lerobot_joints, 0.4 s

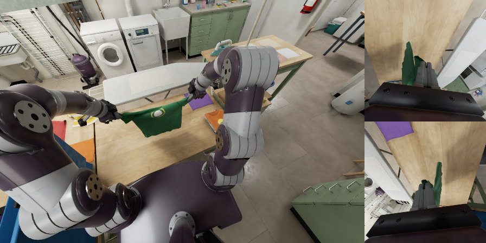R joints 14 14 11 107 34 39 -133, 480 -210 1132, 30 28 -91, -94 -3 -33, 4. L joints 8 7 15 113 31 29 -113, 467 190 1131, 36 -20 -91, 92 20 32, 3. Torso joints 783. Base. Camera 10 -21 1646, 53 -16 -83, -29 -96 0
{"right_j1.pos": 13.6, "right_j2.pos": 13.6, "right_j3.pos": 11.1, "right_j4.pos": 106.9, "right_j5.pos": 33.5, "right_j6.pos": 39.1, "right_j7.pos": -132.9, "right_grip.pos": 4, "left_j1.pos": 8.1, "left_j2.pos": 6.7, "left_j3.pos": 14.8, "left_j4.pos": 112.6, "left_j5.pos": 30.7, "left_j6.pos": 29.4, "left_j7.pos": -113.3, "left_grip.pos": 4, "t1.pos": 782.9, "forward.pos": 0.0, "left.pos": 0.0, "turn_left.pos": 0.0}

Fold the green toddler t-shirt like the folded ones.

{"right_j1.pos": 13.8, "right_j2.pos": 13.6, "right_j3.pos": 11.4, "right_j4.pos": 107.0, "right_j5.pos": 34.7, "right_j6.pos": 38.8, "right_j7.pos": -134.1, "right_grip.pos": 0, "left_j1.pos": 8.1, "left_j2.pos": 6.9, "left_j3.pos": 14.8, "left_j4.pos": 112.4, "left_j5.pos": 30.6, "left_j6.pos": 29.3, "left_j7.pos": -113.3, "left_grip.pos": 2, "t1.pos": 782.9, "forward.pos": 2.6, "left.pos": -1.2, "turn_left.pos": 0.1}
